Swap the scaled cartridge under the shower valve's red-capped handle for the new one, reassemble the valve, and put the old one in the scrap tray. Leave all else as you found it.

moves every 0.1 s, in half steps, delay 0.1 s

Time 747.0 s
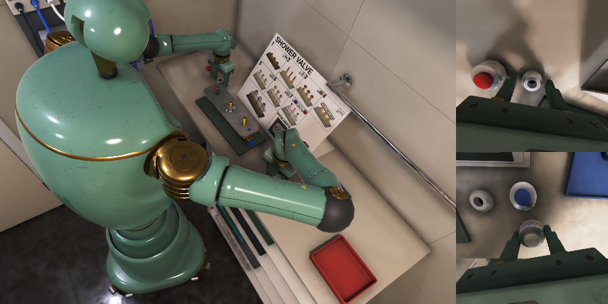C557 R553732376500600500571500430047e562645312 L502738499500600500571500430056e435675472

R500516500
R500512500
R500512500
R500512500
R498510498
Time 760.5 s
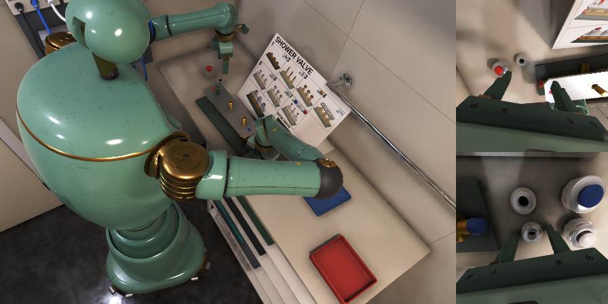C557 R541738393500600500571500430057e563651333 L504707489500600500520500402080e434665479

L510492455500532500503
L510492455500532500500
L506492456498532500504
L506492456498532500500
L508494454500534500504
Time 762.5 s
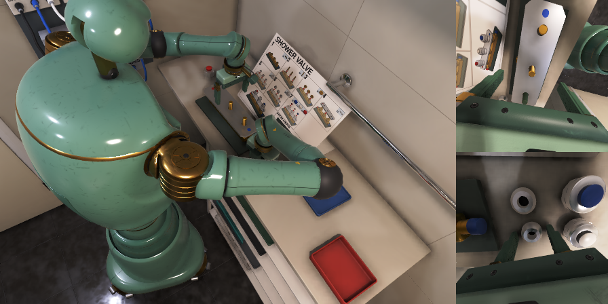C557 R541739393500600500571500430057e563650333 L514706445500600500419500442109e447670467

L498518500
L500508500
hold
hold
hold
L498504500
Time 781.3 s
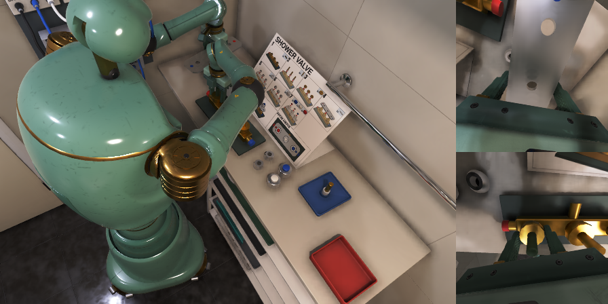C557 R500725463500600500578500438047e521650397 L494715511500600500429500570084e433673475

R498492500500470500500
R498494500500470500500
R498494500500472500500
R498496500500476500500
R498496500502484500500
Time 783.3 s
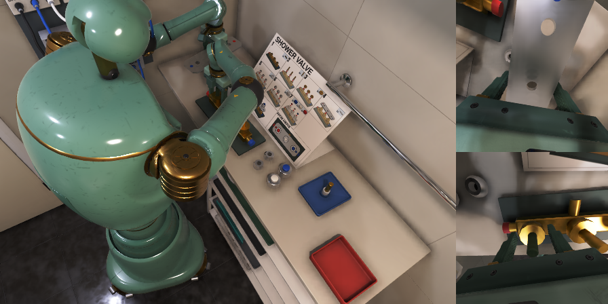C557 R500725463500600500557500418061e521651397 L494715511500600500429500570084e433673475

R500500498500598500500
R500500500500598498500
R498498500500598498500
R498498498502598500500
R500500498502598500500
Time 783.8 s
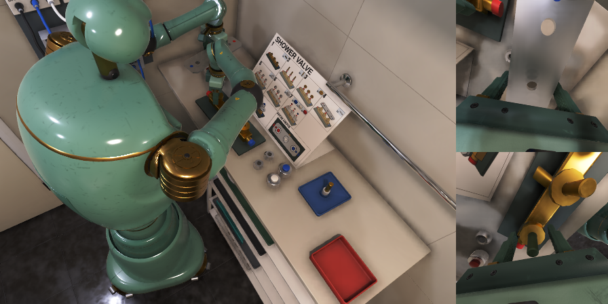C557 R500725464500600499475499403061e521654396 L494715511500600500429500570084e433673475

R500498500500598500500
R498498500500600500500e496516496
R498498498500598500500
R500498498500598500500
R500500500500598498500
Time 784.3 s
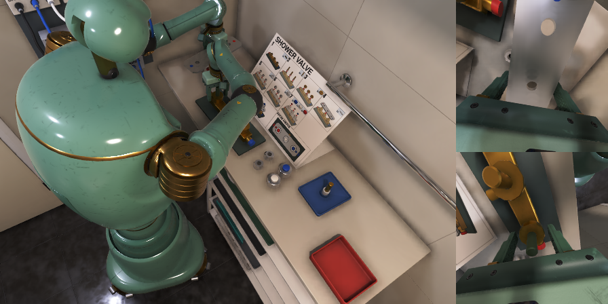C557 R500725463500600500407499464061e521657395 L494715511500600500429500570084e433673475

R498500500500600498500
R498498498500600500500
R500498498500598500500 L500496498
R500498500500598500500e498520496
R498500498500598500500
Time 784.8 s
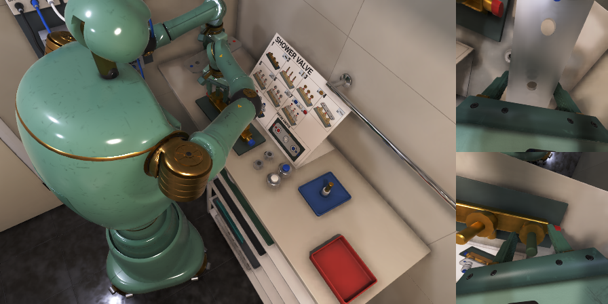C557 R500725464500600500417500556061e520660395 L494715511500600500429500570084e433673475

R500500498500598498500e500504498
R500498498500598498500
R498498500500598500500e498498500
R498500500500598500500
R500500500500598500500e500498500
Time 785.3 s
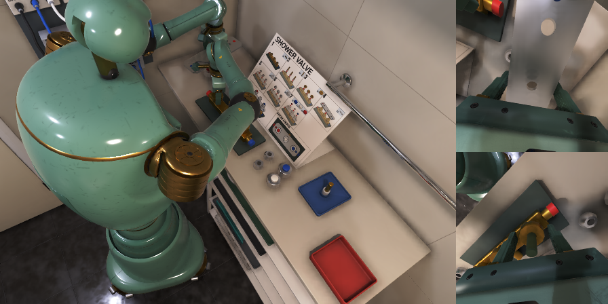C557 R500725463500600500498500600061e520662394 L494715511500600500429500570084e433673475

R498500498500590500500
R500498498500580500500e502496500
R498498498500562500500
R500498498500544500500
R498498498500524500500
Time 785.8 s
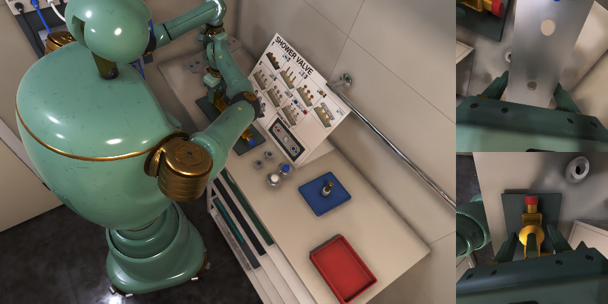C557 R500725463500600500573500569061e520662394 L494715511500600500429500570084e433673475

hold
hold
hold
R500500500500498500460
R500500500500500500460
R498498498500500500460
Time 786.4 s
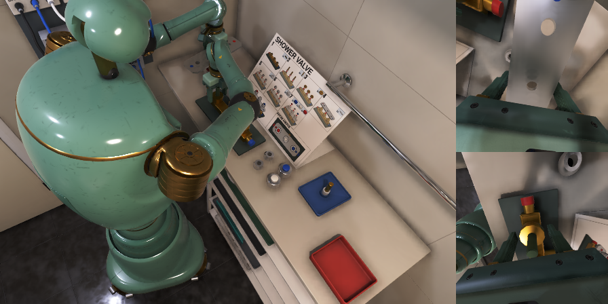C557 R500725463500600500577500564049e520662394 L494715511500600500429500570084e433673475

R500498498500500500490
R500496498500496500490
R500494498500488500490
R500492498500480500500
R500492498500474500500
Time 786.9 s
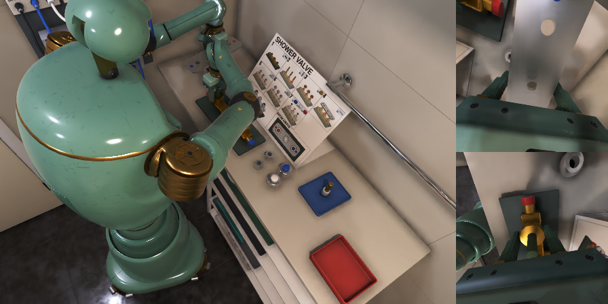C557 R500725463500600500574500567047e520662394 L494715511500600500429500570084e433673475

R500492498500462500500
R500492500500448500500
R500492500500436500500
R500492500500426500500
R500492500500422500500
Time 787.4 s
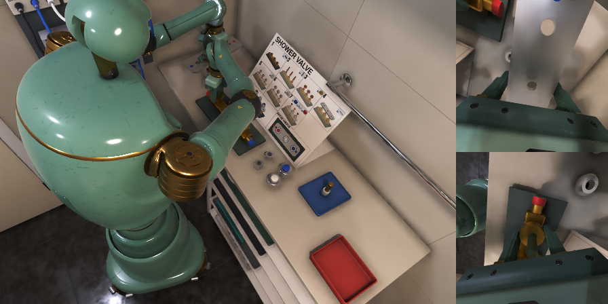C557 R500725463500600500534500594047e521660395 L494715511500600500429500570084e433673475

R500492500500422500500
R500492500500422500500
R500492500502420500500
R500492502502420500500
R500492502502422500500
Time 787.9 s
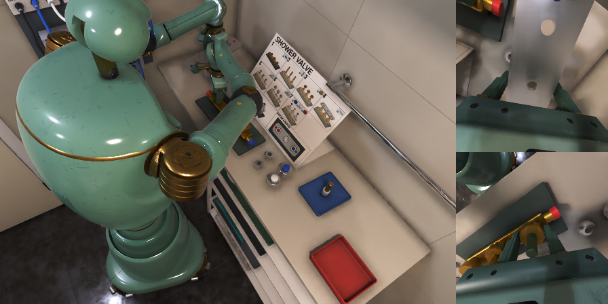C557 R500725463499600499460500592047e521657395 L494715511500600500429500570084e433673475

R500492502502422500500
R500492502502422500500
R500492502502420500500
R500492504502420500500
R500492504502426500500
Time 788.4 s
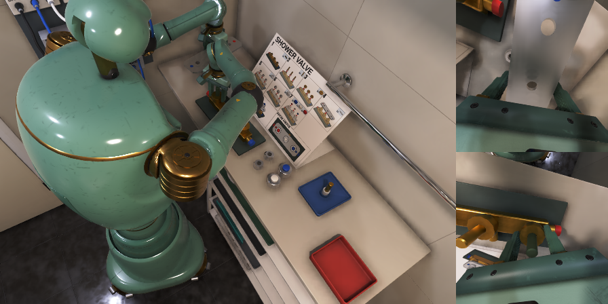C557 R500725463500600499408500539047e521654396 L494715511500600500429500570084e433673475

R500494504502432500500
R500494504502442500500
R498494504502456500500
R498494504502472500500
hold
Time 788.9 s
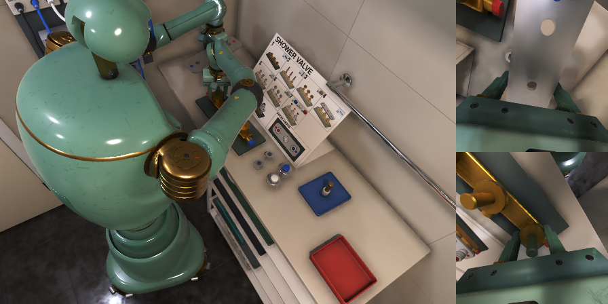C557 R500725463500600499401500488047e521652397 L494715511500600500429500570084e433673475

hold
R498492504502492500500
R498492502502484500500
R498492502502476502500
R498492502502468502500
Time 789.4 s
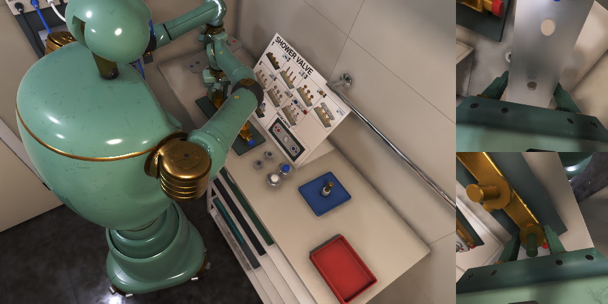C557 R500725463500600499403500475047e521652397 L494715511500600500429500570084e433673475

R498492502502456500500
R498492502502444500500
R496492500502432500500
R496492500500424500500
R496492500500422502500e500498500
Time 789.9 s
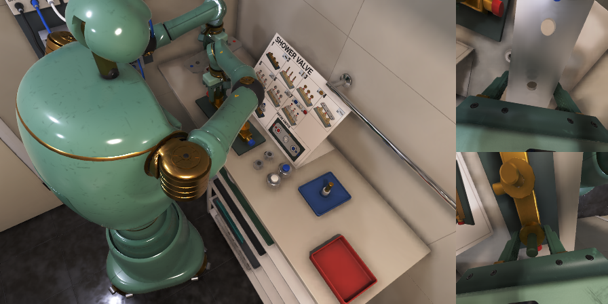C557 R500725463501600500429500430047e521650397 L494715511500600500429500570084e433673475

R496492500500422502500
R496492500500422502500
R496492500500422500500
R496492498500420500500
R496492498500420500500
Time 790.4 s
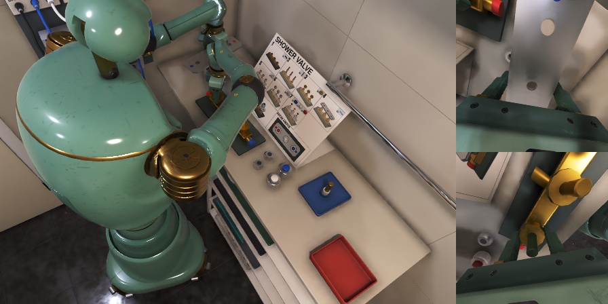C557 R500725463501600500497500400047e521649397 L494715511500600500429500570084e433673475

R496492498500422500500
R496492498500422500500
R496492498500422500500
R496492498500424500500
R496492498500428500500
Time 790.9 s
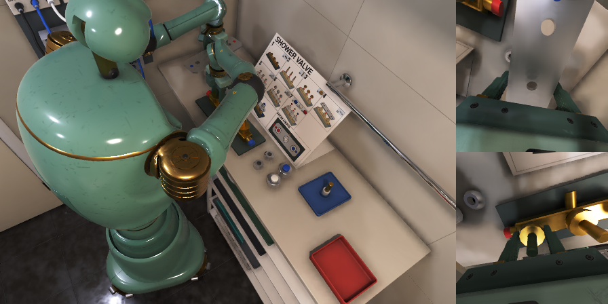C557 R500725463500600500560500420047e521647397 L494715511500600500429500570084e433673475

R496492498500436500500
R496492498500450500500
R496492498500466500500
R496492498500482500500
hold
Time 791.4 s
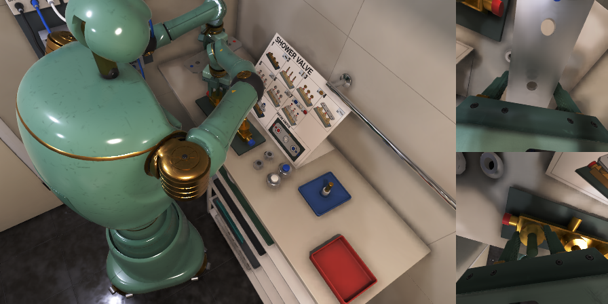C557 R500725463500600501593500463047e520646398 L494715511500600500429500570084e433673475

hold
R498492498500500500514
hold
R498494496
hold
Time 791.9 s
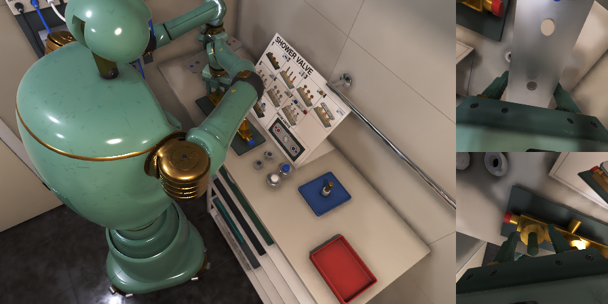C557 R500724464500600501594500466061e520646398 L494715511500600500429500570084e433673475

R500500500500502500500
R500502500500512500500
R498504498500524500500
R500502498500532500500
R500500498500540500500
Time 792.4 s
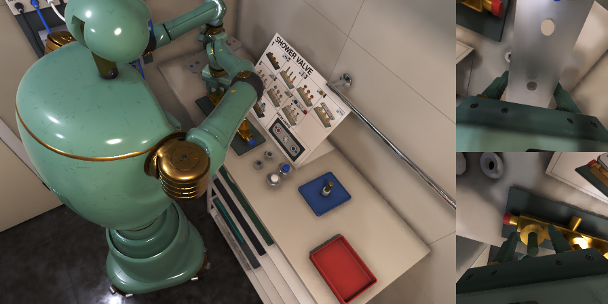C557 R500725463500600500590500457061e520646398 L494715511500600500429500570084e433673475

R500498498500556500500
R498498498500574500500
R498498498500586500500
R500500500500594500500e504512498
R500500500500598500500
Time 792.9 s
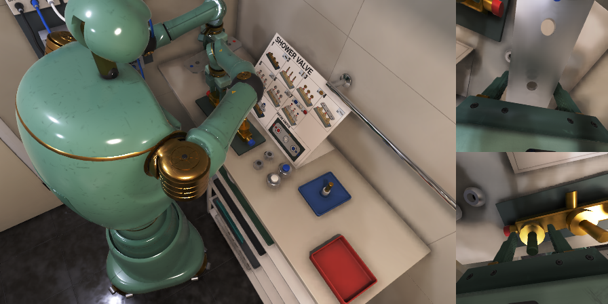C557 R500725463500600500541500409061e521648398 L494715511500600500429500570084e433673475

R500498500500600500500
R498496498500598500500
R498498498500598500500
R500500498500598500500
R500500500500598498500
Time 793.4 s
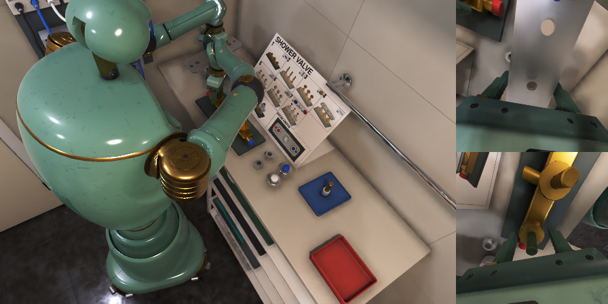C557 R500725463500600499449499414061e521650397 L494715511500600500429500570084e433674475

R498498500500600498500
R498498498502600500500e504514494
R500498498502598500500
R500500498500598500500
R498500500500598500500
